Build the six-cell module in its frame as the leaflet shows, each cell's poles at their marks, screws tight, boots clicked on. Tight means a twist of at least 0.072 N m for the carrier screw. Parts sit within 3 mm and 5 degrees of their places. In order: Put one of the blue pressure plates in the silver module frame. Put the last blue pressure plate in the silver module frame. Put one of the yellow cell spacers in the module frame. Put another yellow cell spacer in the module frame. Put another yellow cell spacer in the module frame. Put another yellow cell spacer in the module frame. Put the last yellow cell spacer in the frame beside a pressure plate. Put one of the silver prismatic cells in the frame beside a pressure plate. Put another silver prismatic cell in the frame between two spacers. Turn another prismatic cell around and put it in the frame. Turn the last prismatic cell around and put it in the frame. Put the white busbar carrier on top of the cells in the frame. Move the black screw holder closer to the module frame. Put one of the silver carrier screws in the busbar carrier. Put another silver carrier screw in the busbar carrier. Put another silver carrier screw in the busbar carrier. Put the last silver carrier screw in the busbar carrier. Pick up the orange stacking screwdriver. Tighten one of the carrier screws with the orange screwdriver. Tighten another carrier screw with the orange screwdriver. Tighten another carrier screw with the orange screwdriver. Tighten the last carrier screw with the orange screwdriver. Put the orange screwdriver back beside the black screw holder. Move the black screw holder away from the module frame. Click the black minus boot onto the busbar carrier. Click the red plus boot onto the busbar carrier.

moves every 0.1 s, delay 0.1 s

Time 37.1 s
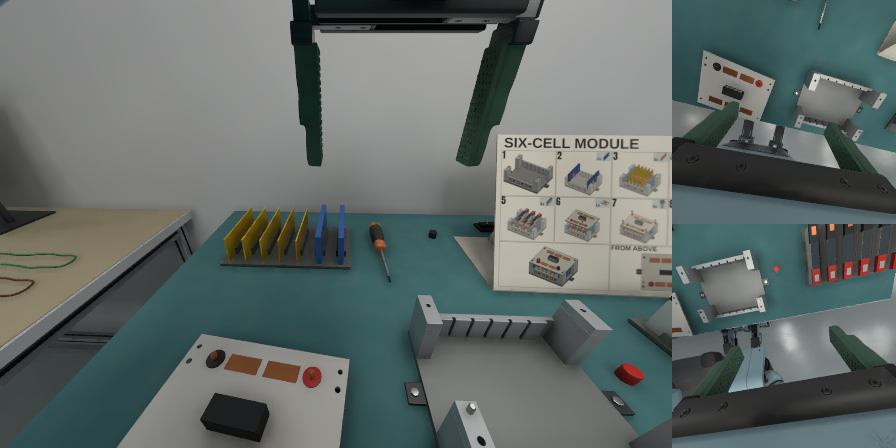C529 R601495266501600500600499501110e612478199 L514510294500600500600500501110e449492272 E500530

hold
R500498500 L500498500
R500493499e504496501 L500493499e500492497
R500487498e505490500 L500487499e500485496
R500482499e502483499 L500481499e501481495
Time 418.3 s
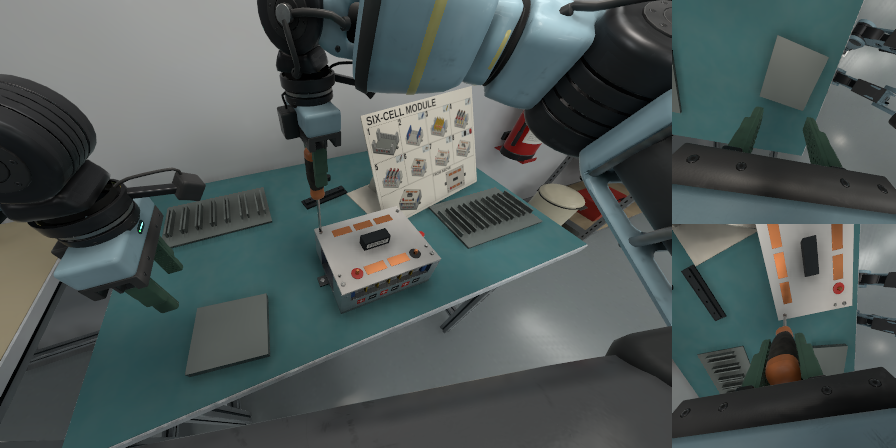C547 R494560333502600500528500404029e564515307 L445572288500600500536500407052e375533257 E491547

R500505499501557500500
R499505499501557500500
R499505499500557500500
R498505499500558499500e499491496
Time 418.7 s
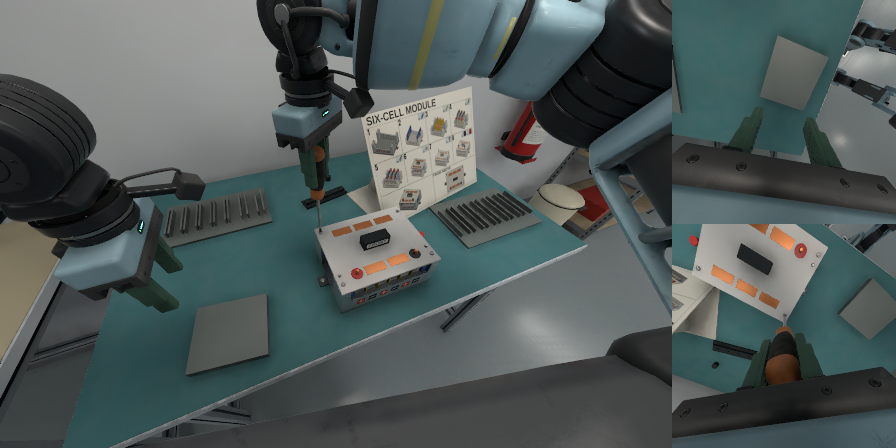C547 R493560333502600498436500423029e564511306 L445572288500600500536500407052e375533257 E491547

R498505500501557499500
R498505500501558499500
R498505500501558500500
R498505501500557500500
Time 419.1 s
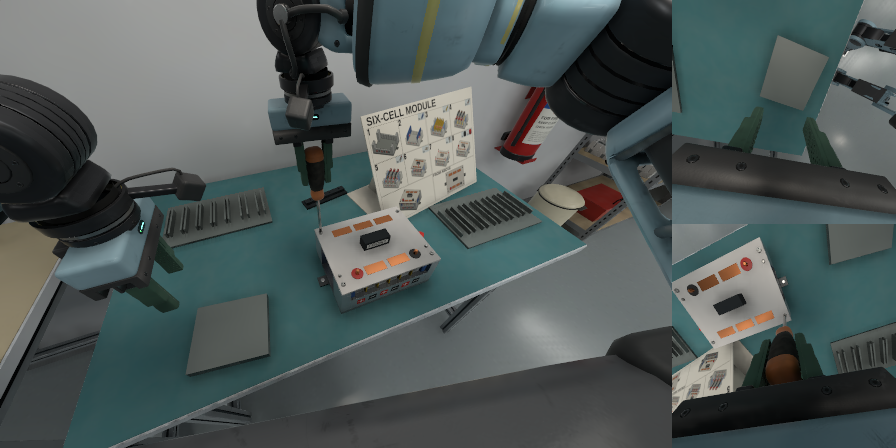C546 R493560332501600498401501488029e564508305 L445573288500600500536500407052e375533257 E491547

R498505501500557500500
R498505501501558499500e497488494
R498504501501554499500e496487493
R499499501500533500500e497491495
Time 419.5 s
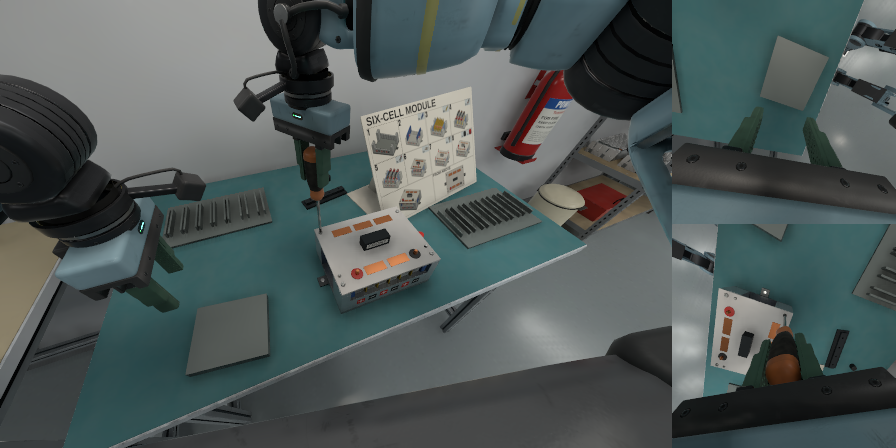C547 R492560333499600498426501567029e563504302 L445573288500600500536500407052e375533257 E491547

R499495500500508500500
R500494500500478500500
R501497499500455500500
R502500499499445500500
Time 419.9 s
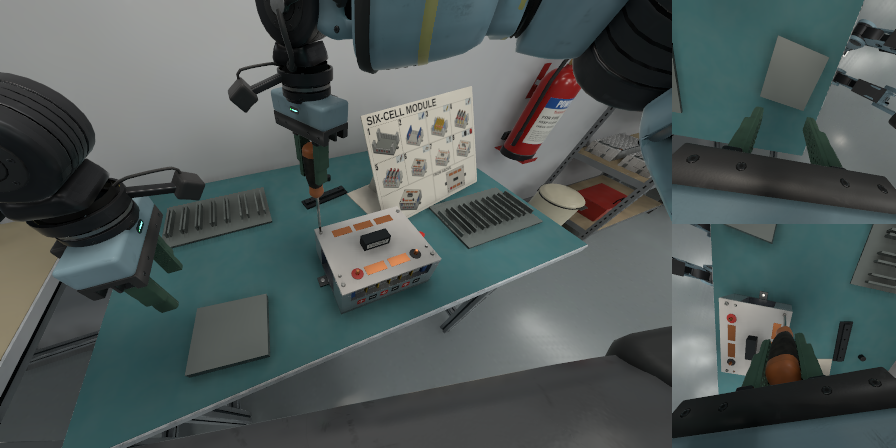C547 R492559332500600498422501563029e563501301 L445572288500600500536500407052e375533257 E491547

R502500500499444501500
R502500501499443501500
R502500500500443501500e501507504
R501500500500443501500
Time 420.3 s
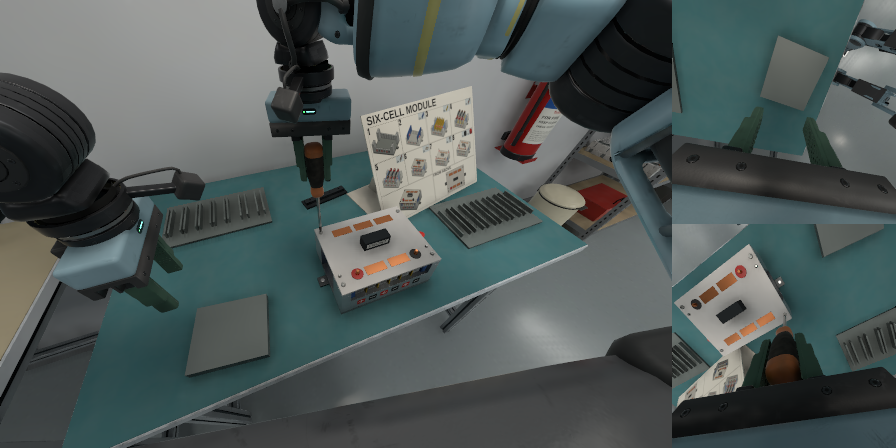C547 R493559332501600497402500482029e564507304 L445572288500600500536500407052e375533257 E491547

R501500501500444500500
R501501502500443500500
R500500502499443501500
R501500501499444500500
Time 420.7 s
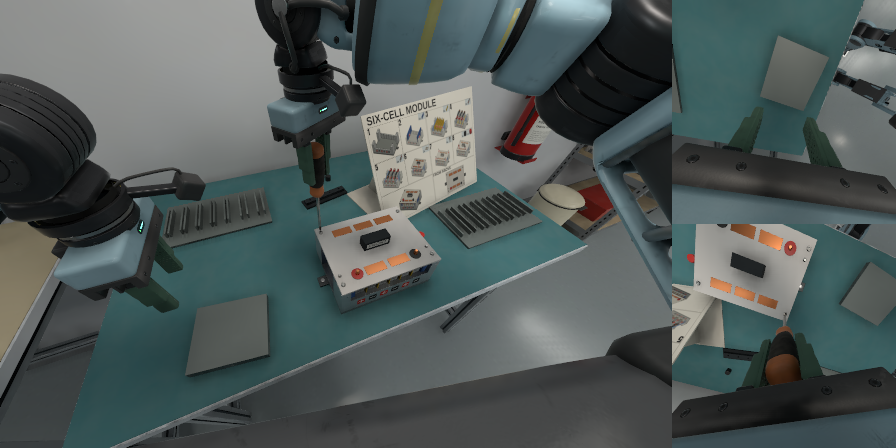C547 R493559333502600499450500413029e564511306 L445572288500600500536500407052e375533257 E491547

R501500501500443500500e501505502
R500500501499443501500
R499499502499443501500
R499501502500444500500
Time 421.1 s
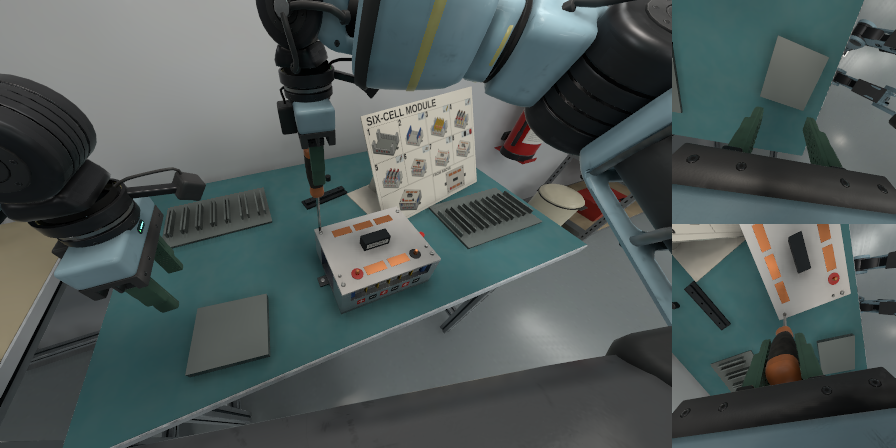C547 R493559333502600500534500406029e564514307 L445572288500600500536500407052e375533257 E491547

R499501501500443500500
R498500500499443500500e500504501
R499500500499443500500
R498499500499443501500
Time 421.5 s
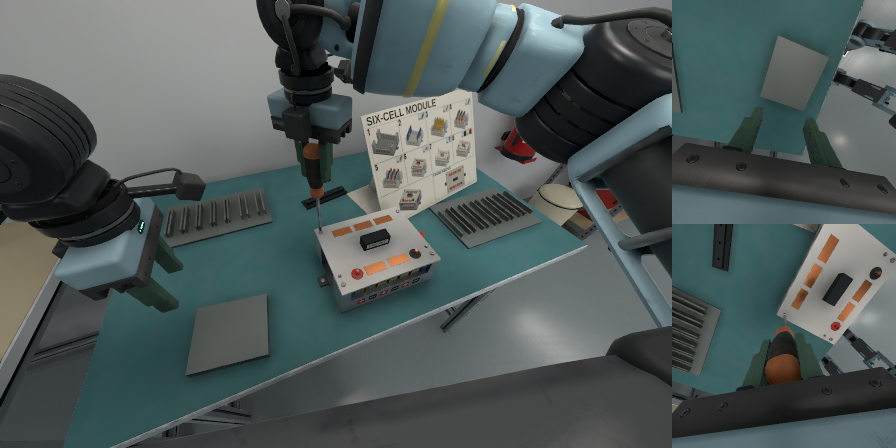C547 R493559334501600502593500464029e564518308 L445572288500600500536500407052e375533257 E491547

R498500500499443501500
R499500500500443500500
R499500499500447500500
R499500499499467500500
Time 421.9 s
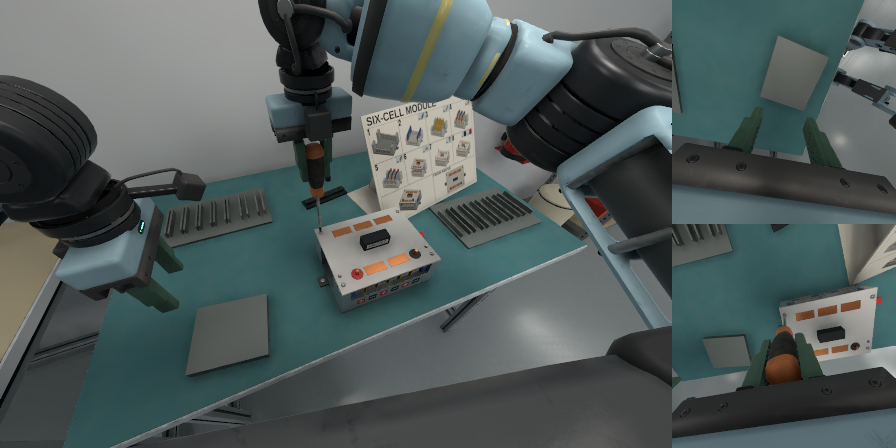C547 R492559334499600501588500548029e564521309 L445573288500600500536500407052e375533257 E491547

R500500500500489500500
hold
R500500500500500500500
hold
R500501500
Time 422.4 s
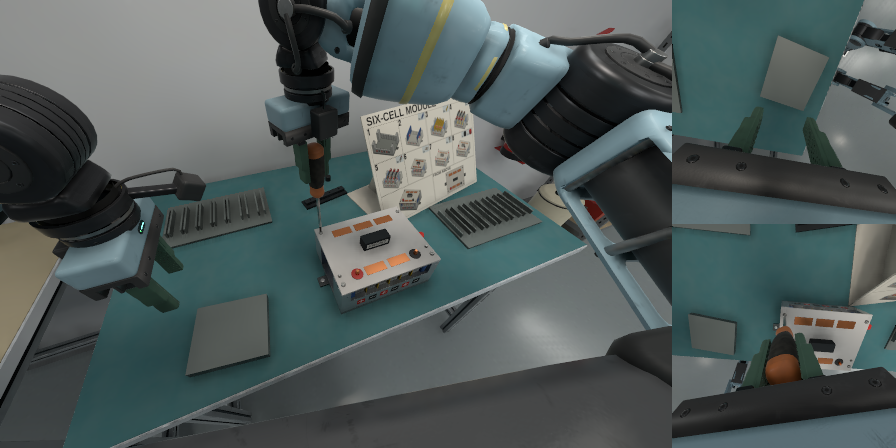C547 R492559334499600501577500564029e564522309 L445573288500600500536500407052e375533257 E491547

R500505500
R500509500500504500500
R501507500500524500500e502498501
R501505501500545500500e503495498
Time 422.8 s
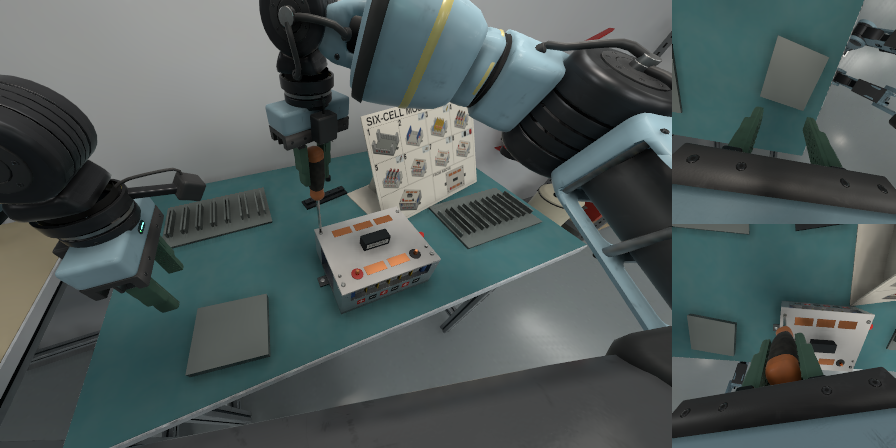C547 R492560334499600501579500562029e564523310 L445573288500600500536500407052e375533257 E491547

R501505501500555499500
R501505501500557499500
R501505500500558499500
R502505499500558500500
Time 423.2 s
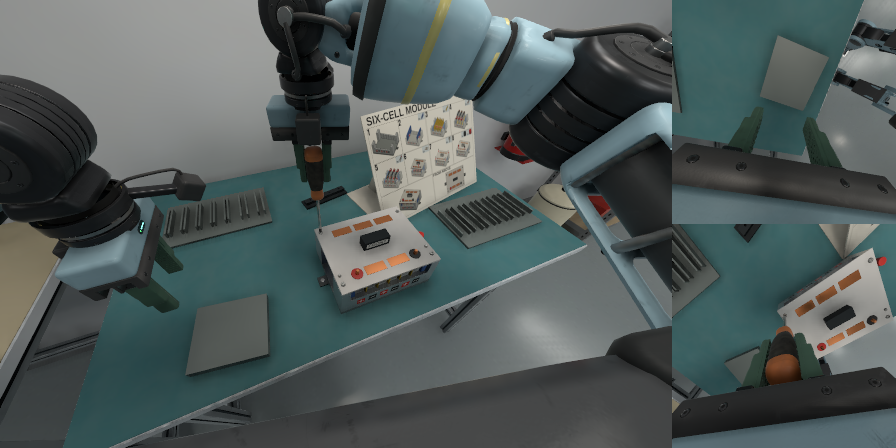C547 R493560334500600502600500491029e564520309 L445573288500600500536500407052e375533257 E491547

R501505499501557500500
R501505499500557500500e501493498
R500505499500557499500
R500505499500558499500
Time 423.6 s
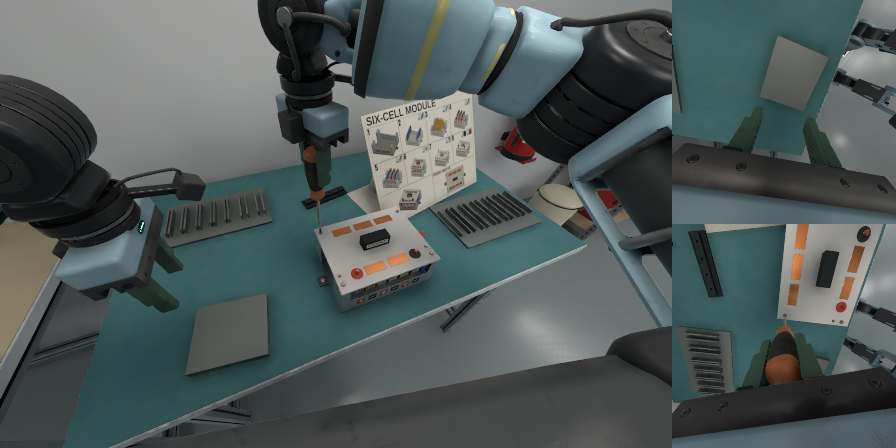C547 R493560334502600501558500418029e564517308 L445573288500600500536500407052e375533257 E491547

R500505498500557500500
R500505498501557500500
R499505499500557500500
R498505499500558499500e500492496
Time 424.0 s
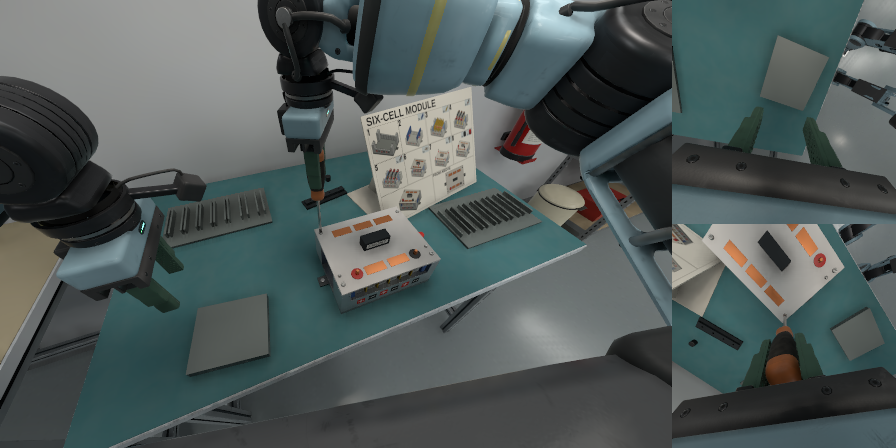C547 R494561333502600500475500403029e564514307 L445573288500600500536500407052e375533257 E491547

R498505499500558499500e498490496
R498505499500557499500
R498505500500557500500
R498505500501557500500
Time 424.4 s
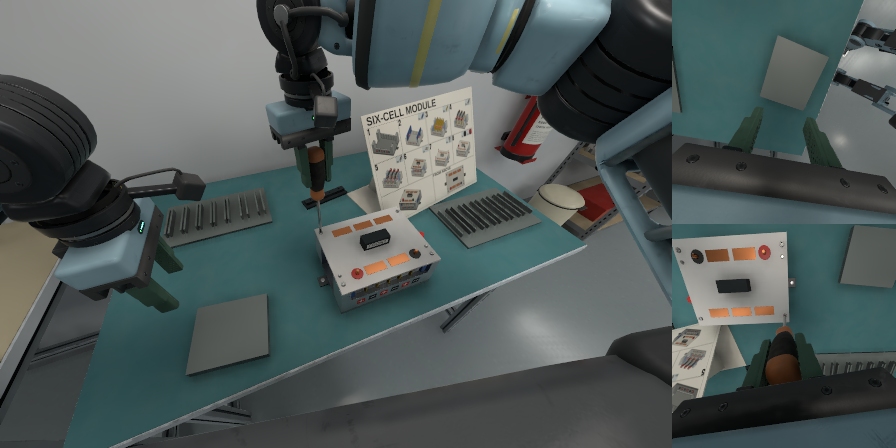C547 R493560332502600498410501457029e564510305 L445572288500600500536500407052e375533257 E491547

R498505500501557500500
R498505501500558499500
R498505501500558499500e497489494
R498504501500553500500e498488494
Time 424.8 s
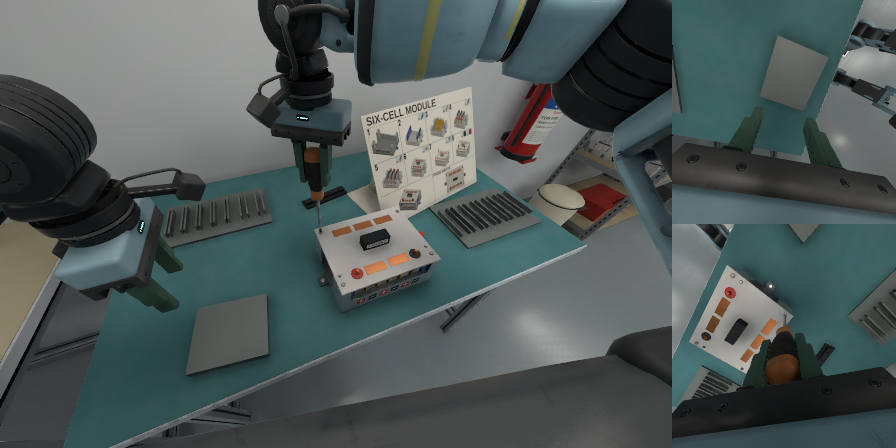C546 R492560332500600498409501541029e564506304 L445572288500600500536500407052e375533257 E491547

R499499500500533500500
R499495500500508500500
R500494500500478500500
R501497499500455500500
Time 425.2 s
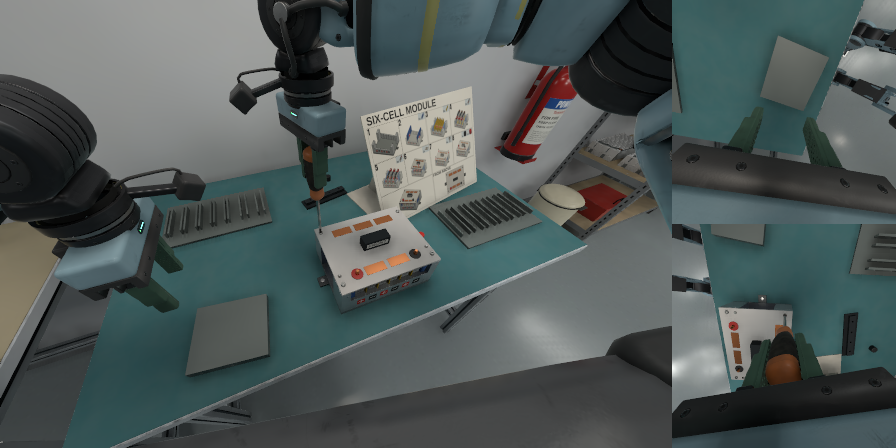C547 R492560332499600498438501579029e563503301 L445572288500600500536500407052e375533257 E491547

R502500499499446501500
R502500500499444501500
R502500501500443500500
R501500500500443500500e500507503
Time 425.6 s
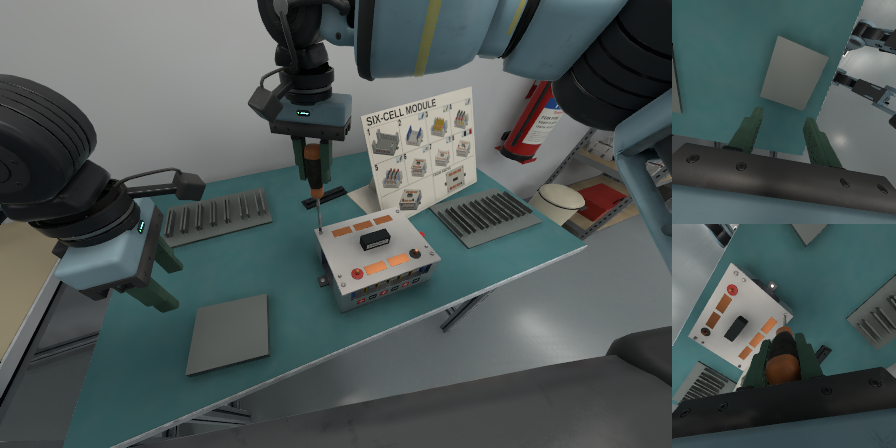C547 R493559332500600497401500515029e564507304 L445572288500600500536500407052e375533257 E491547

R501500500499443501500
R501500501499443501500
R501500502500444501500
R501500501500444500500
